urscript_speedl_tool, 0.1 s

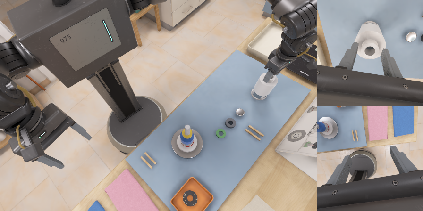R -271 438 116, 20 96 -17, -64 0 -77, 80. L 378 677 456, 0 100 0, -82 0 -58, 48. Base. Camera 840, -11 88 45, 99 12 0

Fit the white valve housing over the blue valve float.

speedl(in_tool([0.000, 0.000, 0.000, 0.00, 0.00, 0.00]), a=5) # right
rq_move(69) # right
speedl(in_tool([-0.001, -0.006, 0.034, 0.00, 0.00, 0.00]), a=5) # left
rq_move(144) # left
set_base([0.000, 0.000, 0.00])
